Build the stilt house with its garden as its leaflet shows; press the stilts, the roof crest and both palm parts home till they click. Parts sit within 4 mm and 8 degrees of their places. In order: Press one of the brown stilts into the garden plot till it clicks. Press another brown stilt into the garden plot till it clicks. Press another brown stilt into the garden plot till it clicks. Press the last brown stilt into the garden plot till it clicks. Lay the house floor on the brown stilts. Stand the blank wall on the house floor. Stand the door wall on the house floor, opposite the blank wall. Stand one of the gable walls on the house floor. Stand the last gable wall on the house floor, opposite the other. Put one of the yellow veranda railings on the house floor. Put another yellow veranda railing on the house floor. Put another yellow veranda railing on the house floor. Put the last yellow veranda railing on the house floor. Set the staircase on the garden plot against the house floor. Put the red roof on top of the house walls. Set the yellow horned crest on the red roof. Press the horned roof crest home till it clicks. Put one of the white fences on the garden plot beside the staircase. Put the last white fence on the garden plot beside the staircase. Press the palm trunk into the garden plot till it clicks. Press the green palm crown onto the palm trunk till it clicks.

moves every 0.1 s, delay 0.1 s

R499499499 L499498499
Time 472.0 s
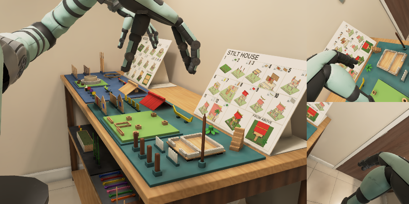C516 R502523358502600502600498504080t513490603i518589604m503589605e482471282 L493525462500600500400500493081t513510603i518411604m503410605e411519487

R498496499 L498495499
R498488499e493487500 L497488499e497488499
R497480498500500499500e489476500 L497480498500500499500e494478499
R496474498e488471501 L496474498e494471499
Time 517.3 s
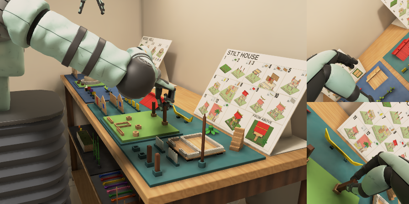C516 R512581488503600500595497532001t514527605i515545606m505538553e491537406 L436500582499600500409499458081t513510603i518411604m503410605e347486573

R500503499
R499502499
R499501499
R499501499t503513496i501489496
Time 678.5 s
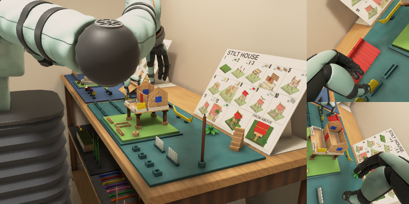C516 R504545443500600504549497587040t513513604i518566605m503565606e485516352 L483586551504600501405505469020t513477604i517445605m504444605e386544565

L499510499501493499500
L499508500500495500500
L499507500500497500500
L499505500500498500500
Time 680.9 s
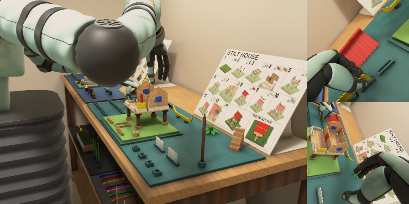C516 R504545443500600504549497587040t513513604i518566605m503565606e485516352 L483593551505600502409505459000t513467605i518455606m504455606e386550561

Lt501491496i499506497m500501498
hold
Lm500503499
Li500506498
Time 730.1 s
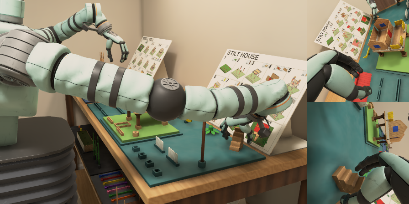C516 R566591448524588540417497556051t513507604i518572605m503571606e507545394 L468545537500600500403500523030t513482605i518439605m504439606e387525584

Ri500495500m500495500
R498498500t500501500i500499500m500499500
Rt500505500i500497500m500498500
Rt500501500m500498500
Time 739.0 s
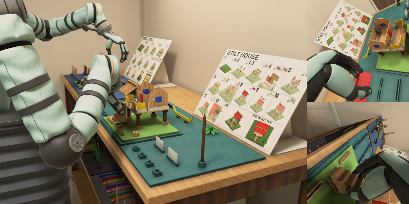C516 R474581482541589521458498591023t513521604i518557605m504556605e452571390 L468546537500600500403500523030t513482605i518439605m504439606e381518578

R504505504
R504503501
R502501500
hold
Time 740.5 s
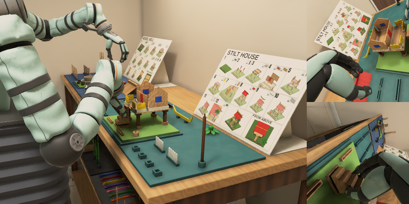C516 R477585484541589522457497590023t513521604i518557605m503556606e452570391 L468546537500600500403500523030t513482605i518439605m504439606e381518578

R500500500
R500499500501500500500
R500499499
hold
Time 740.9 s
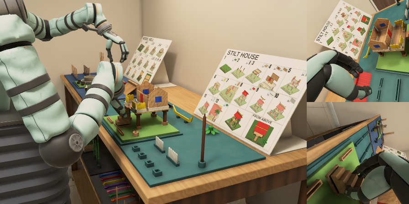C516 R477585485540588524457496590023t513521604i518557605m503556606e452571390 L468546537500600500403500523030t513482605i518439605m504439606e381518578

hold
R499499499500499500500
R499500499
hold
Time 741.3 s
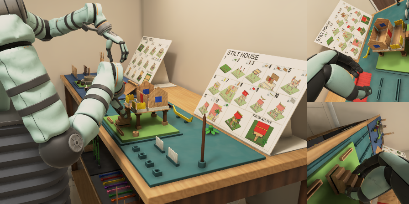C516 R477585485540588524456496590023t513521604i518557605m503556606e452570390 L468546537500600500403500523030t513482605i518439605m504439606e381518578

R500501499
R500501499
R499501499
R499501499
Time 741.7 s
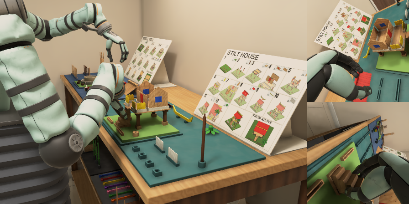C516 R477586485540588524456496590023t513521604i518557605m503556606e452570390 L468546537500600500403500523030t513482605i518439605m504439606e381518578

R500501499
hold
R500500498
hold
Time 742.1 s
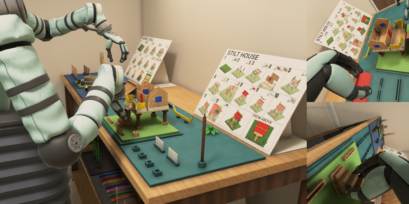C516 R477587485540588524456496590023t513521604i518557605m503556606e452571390 L468546537500600500403500523030t513482605i518439605m504439606e381518578

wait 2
Rt500505499i500497499m500498499
Rt500501500i500499500m500499500
Rt500499500i500501500m500501500
Rt500498500i500502500m500502500
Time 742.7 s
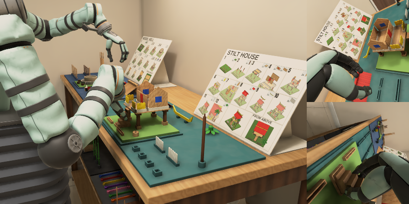C516 R477587485540588524456496590024t513520604i518557605m503557606e452571390 L468546537500600500403500523030t513482605i518439605m504439606e381518578

Rt500498500i500502500m500503500
Rt500497500i500503500m500503500
Rt500493500i500507500m500508500
Rt500495500
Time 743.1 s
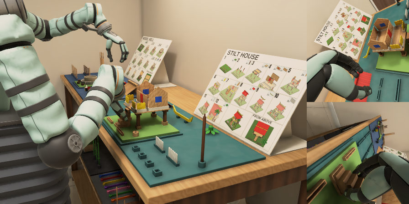C516 R477587485540588524456496590029t513518604i518560605m503560606e452571390 L468546537500600500403500523030t513482605i518439605m504439606e381518578

Ri500505500
hold
Rt500499500
hold
R499497499m501500499
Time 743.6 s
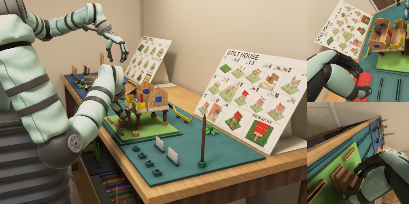C516 R477587485540588524456496590041t513512604i518567605m503567606e452571390 L468546537500600500403500523030t513482605i518439605m504439606e381518578

R498495499
R498492498
R497490498
R496488498
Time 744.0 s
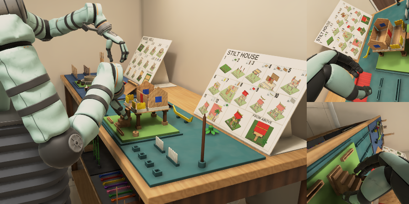C516 R476585485540588524456496590041t513512604i518567605m504567605e452570390 L468546537500600500403500523030t513482605i518439605m504439606e381518578

R495485497
R496483497
R496480497
R497478498500500501500e506498508
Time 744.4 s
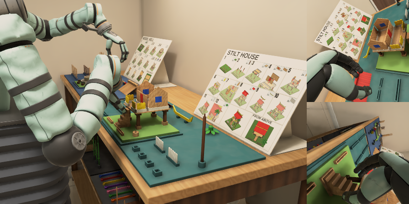C516 R475578484540588524456496590041t513512604i518567605m504567605e455570391 L468546537500600500403500523030t513482605i518439605m504439606e381518578

R499477499501501501500
R500477499501503502500
R501477499500505502500
R503478500500507503500
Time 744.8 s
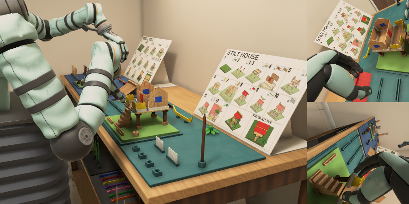C516 R475569484539589523459494591041t513512604i518567605m504567605e457569394 L468546537500600500403500523030t513482605i518439605m504439606e381518578

R505480501501508504500
R508482501501508504500
R509484502501509505500e504497514
R512485504501511505500e507495513
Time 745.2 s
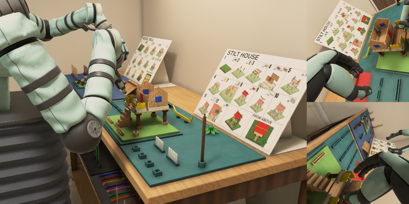C516 R477561484536591520470491595041t513512604i518567605m504567605e461567399 L468546537500600500403500523030t513482605i518439605m504439606e381518578

R514486505501512505500e517489508
R517486506502513506500
R519487507502514507500
R519487507501514507500e514489512
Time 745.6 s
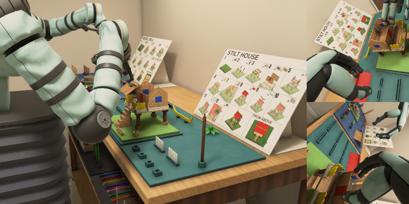C516 R484556487530594515490487599041t513512604i518567605m504567605e466563404 L468546537500600500403500523030t513482605i518439605m504439606e381518578

R519488507501514506500e519485507
R520490508502515506500i500499500e516486507
R522491508502516507500
R522494508502516508500t500502500e508491511 L501500500
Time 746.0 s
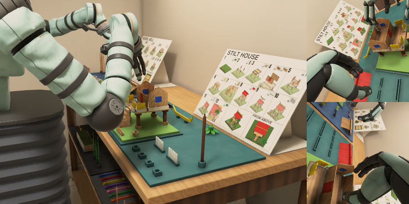C516 R492552491523597510514486598041t513512604i518566605m504567605e473557409 L468546537500600500403500523030t513482605i518439605m504439606e381518578

R521496508502516508500t500507499i500496499m500498500e512488507 L505502502500499500500
R522498508502516507500t500501500i500499500m500500501 L509505504500498500500
R523500508502516507500t500504500i500497500m500498500e509489507 L513506506501496500500
R522501509502516507500t500499500i500500501m500498500 L515507507501494499500
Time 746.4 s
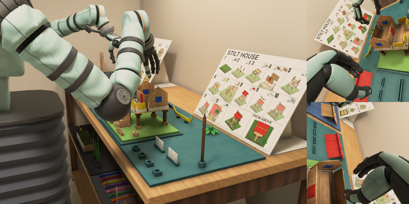C516 R502551495513599508539487591036t513516604i518564605m504566605e477553413 L471548539500600500402500521030t513482605i518439605m504439606e383519578

R521501509502516507500t500499500e508488508 L515508507500493499500
R521501509502516507500t500499500 L515508508500492499500
R521500509502515507500m500499500e508487509 L516508507501491499500
R520501508502515507500t500501500i500497499 L516508507501490499500
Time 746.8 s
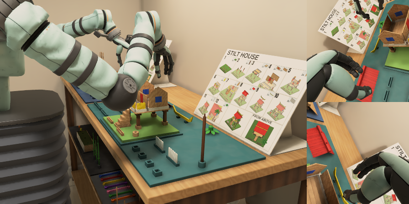C516 R511552500503600509562491578035t513515604i518564606m504564605e480547417 L478552543501600500400501510030t513482605i518439605m504439606e387523576

R520504507502515506500t500506500i500495499m500498500e507487508 L516508507501489499500
R518506507502513506500t500501500i500498499m499500500e509486505 L515509507501489499500t500501500
R517508507502512506500t500504500i500497500m500498500e510485504 L515509508501488499500
R516511506501512505500t500500501i500501500m500499500 L515509508501488499500
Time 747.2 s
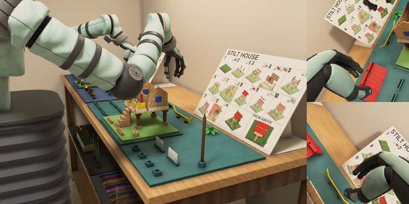C516 R519555504494599511578497563030t513518604i518560605m503563605e484541421 L486557548501600501400501493030t513482605i518439605m504439606e392526574

R514513505501512505500t500504500i500498500 L516508508500488499500
R512516504502511505500t500499500i500501500m500499500e501495505 L516508508500488499500
R510518503502509504500e504493501 L515508507501489499500
R510519502501508503500t500499500i500500501m500498500 L515507507501489499500i500499500
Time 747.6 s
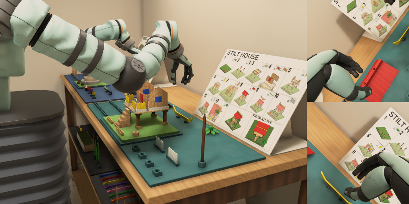C516 R525562507488598514587503549028t513520604i518560605m503561605e485538423 L493561552502600501403502475031t513482605i518439605m504439606e398530571

R508520502501507503500 L516507507501489499500
R506520502501505502500t500502500m500500501 L515508507501491499500
R505520501501504501500t500501500m500499500 L514509508501492499500
R502519500i500499499 L514509507501492499500
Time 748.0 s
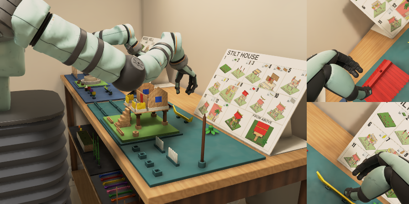C516 R529572509486598516591507540027t513520604i518559606m503560605e485537425 L499566556502600502408503461031t513483605i518438605m504439606e404532568

R500517499500501500500 L514511506501494499500
R499515499 L512513505501496499500
R499514499 L509515504500497499500
R499513499 L506517503500498499500
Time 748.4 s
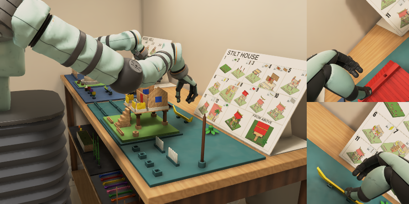C516 R530580509485598517592507539026t513520604i518558605m504559605e483539426 L505572559503600502412504453031t513483605i518438605m504439606e409535564

R499511498e500500500 L504518502
R498509498 L502518501
R499508498 L501519499
R499507499 L500517499
